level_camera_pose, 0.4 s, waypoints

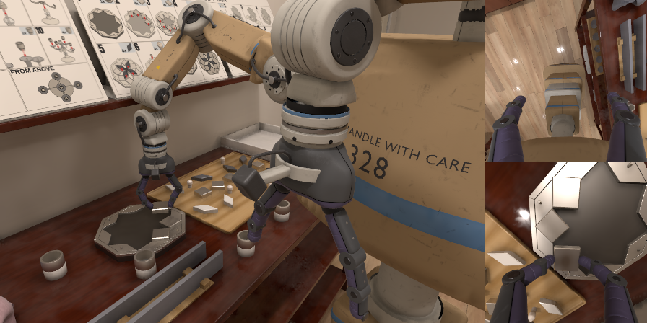R -220 461 761, 0 100 0, -99 0 -17, 37, tips 0 -26 146, 0 27 147. L 66 245 280, 0 100 0, -64 0 77, 126, tips 0 75 146, 0 -74 147. Base. Camera 1276, 0 40 92, 100 -1 0
R445615440500600500401500483037t500500500i500500500 L517561320500600500436500577126t500500500i500500500 B500500500

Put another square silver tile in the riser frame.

R445619440499600500401499483022t500507498i500490498
